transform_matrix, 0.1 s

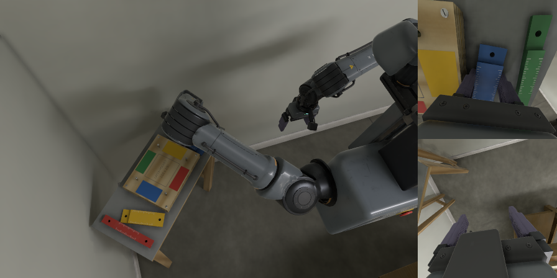R 314 63 195, 0 0 -100, 0 -100 0, 94. L 452 450 16, 0 0 -100, 64 -77 0, 49. Base. Camera -110 548 1132, 43 -15 -89, -28 -96 3
right matrix: 1.000 0.000 0.000 0.314 0.000 -1.000 0.000 0.063 0.000 0.000 -1.000 0.195; gripper: 0.094
left matrix: 0.768 0.640 0.001 0.452 0.640 -0.768 0.002 0.450 0.002 -0.001 -1.000 0.016; gripper: 0.049
base: 0.000 0.000 0.000

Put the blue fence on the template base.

left matrix: 0.768 0.641 0.001 0.452 0.641 -0.768 0.002 0.450 0.002 0.000 -1.000 0.019; gripper: 0.039
